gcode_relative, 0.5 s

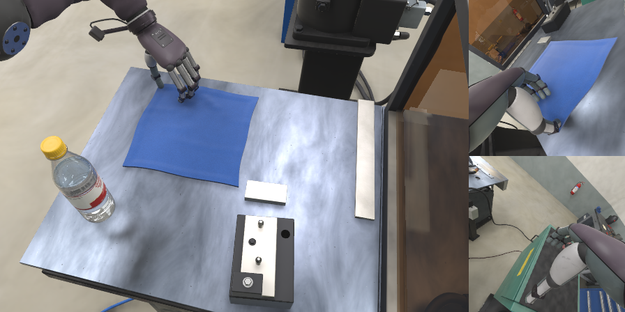R 474 -327 465, 0 0 -100, 100 0 0, 114, tips 15 -24 137, 21 109 141, 4 109 141, -13 110 136, -28 111 118. L 217 802 17, 4 -1 -100, -91 42 -4, 55, tips 15 -7 139, 21 -78 141, 4 -77 140, -12 -78 136, -27 -81 121. Camera 518 250 639, -15 54 -83, 97 23 -2

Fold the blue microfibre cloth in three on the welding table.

T1 G91 G1 X0.0 Y0.4 Z0.1
T2 G91 G1 X-0.5 Y0.7 Z2.2 A0.0 B0.0 C0.0 S44.6
T2 M100 (thumb) 1.1 -5.3 -0.1
T2 M100 (index) 0.0 8.7 0.0
T2 M100 (middle) 0.0 7.7 -0.3
T2 M100 (ring) 0.0 8.7 0.1
T2 M100 (little) 0.0 8.8 0.0
